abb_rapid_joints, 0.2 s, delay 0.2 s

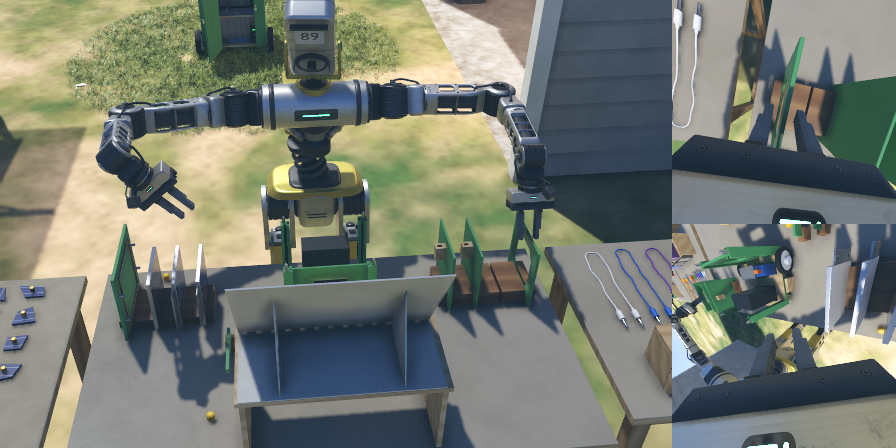R joints 108 69 -95 77 -46 98 11, 439 -339 330, -5 64 -77, 7 -76 -64, 24. L joints 114 90 -116 93 -91 68 3, 431 524 179, 34 0 -94, -1 -100 0, 30. Torso joints 481. Base. Camera 1847 -116 1334, -79 8 -61, 10 100 0
T_ROB_R: MoveAbsJ [108.4,68.7,-95.0,76.7,-45.8,98.0,11.0], vmax, fine, tool0;
T_ROB_R: g_MoveTo 24.0;
T_ROB_L: MoveAbsJ [113.8,89.6,-115.7,92.5,-90.7,68.5,2.8], vmax, fine, tool0;
T_ROB_L: g_MoveTo 30.0;
Set_torso [480.6];
Set_base [0.0,0.0,0.0];

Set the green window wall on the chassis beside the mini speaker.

T_ROB_L: MoveAbsJ [112.8,89.4,-116.2,92.4,-90.7,66.8,2.8], vmax, fine, tool0;
Set_base [-0.1,0.0,0.0];
